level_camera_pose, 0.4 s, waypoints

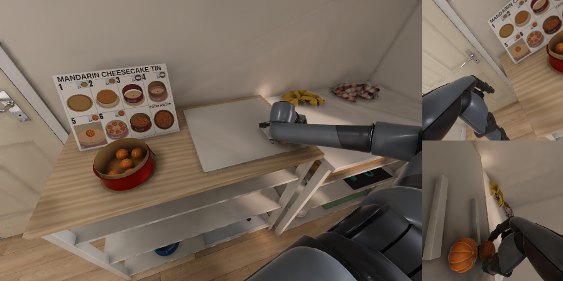R 374 481 542, 50 85 -17, 49 -11 87, 23, tips 16 19 124, 26 72 126, 6 44 75, -13 40 67. L -577 363 190, 0 100 0, 47 0 -88, 66, tips 17 11 123, 28 -100 125, 6 -44 75, -13 -40 67. Base. Head -28 43. Camera 517, 0 68 73, 100 0 0
R593620385550585483549489587023t500500500i500500500m500500500r500500500 L356591298500600500547500412066t500500500i500500500m500500500r500500500 B500500500 E500500

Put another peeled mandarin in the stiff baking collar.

R593618385550585483549489587006t502513497i499485495m500500497r500500497 L356591298501600500547500412067i501496499
